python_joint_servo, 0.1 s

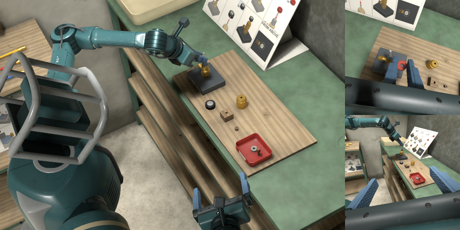R joints 21 29 15 129 -79 85 -42, 379 -160 1111, 29 94 -20, 93 -22 30, 110. L joints 84 75 -78 114 -125 70 57, 533 383 1015, 68 15 -72, 23 -97 0, 19. Torso joints 363. Base. Camera 131 -912 2277, 14 65 -75, 94 -33 -11
right.servo_j([0.370, 0.514, 0.261, 2.258, -1.372, 1.482, -0.728])
right.gripper.move(0.110)
left.servo_j([1.459, 1.309, -1.356, 1.995, -2.175, 1.219, 0.994])
left.gripper.move(0.019)
torso.move(0.363)
base.move(0.000, 0.000, 0.000)

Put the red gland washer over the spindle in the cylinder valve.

right.servo_j([0.352, 0.508, 0.264, 2.259, -1.375, 1.482, -0.744])
left.servo_j([1.461, 1.357, -1.369, 1.974, -2.164, 1.187, 0.967])
left.gripper.move(0.011)
torso.move(0.368)
